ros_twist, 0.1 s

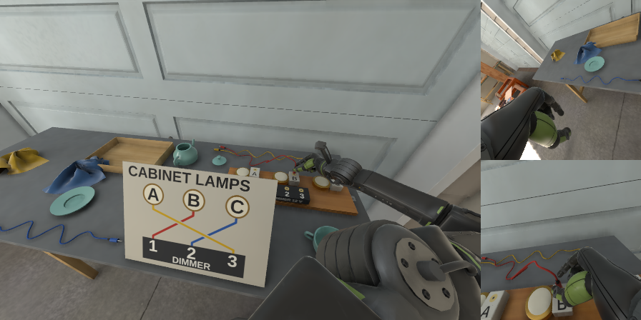R 339 -578 93, 66 23 -71, 34 -94 2, 8, tips 15 30 124, 15 63 126, 7 44 74, -10 40 66, -22 39 59. L 459 405 322, 0 0 -100, -100 0 0, 14, tips 15 -26 124, 15 -67 125, 6 -43 74, -10 -40 66, -21 -39 60. Base. Head -40 39. Camera 85 -56 559, 59 -50 -63, -64 -76 0

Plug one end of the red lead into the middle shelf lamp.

right_twist: {linear: {x: 0.004, y: -0.003, z: 0.005}, angular: {x: 0.00, y: 0.00, z: 0.00}}
right_gripper: {position: 0.001}
right_thumb: {thumb_x: 0.000, thumb_y: 0.000, thumb_z: 0.000}
right_index: {index_x: 0.000, index_y: 0.000, index_z: 0.000}
right_middle: {middle_x: -0.010, middle_y: 0.000, middle_z: -0.002}
right_ring: {ring_x: 0.000, ring_y: 0.000, ring_z: 0.000}
right_little: {little_x: 0.000, little_y: 0.000, little_z: 0.000}
left_twist: {linear: {x: 0.000, y: 0.000, z: 0.000}, angular: {x: 0.00, y: 0.00, z: 0.00}}
left_gripper: {position: 0.014}
left_thumb: {thumb_x: 0.000, thumb_y: 0.000, thumb_z: 0.000}
left_index: {index_x: 0.000, index_y: 0.000, index_z: 0.000}
left_middle: {middle_x: 0.000, middle_y: 0.000, middle_z: 0.000}
left_ring: {ring_x: 0.000, ring_y: 0.000, ring_z: 0.000}
left_little: {little_x: 0.000, little_y: 0.000, little_z: 0.000}
cmd_vel: {linear: {x: 0.000, y: 0.000}, angular: {z: 0.00}}
head: {pan: 0.00, tilt: 0.00}
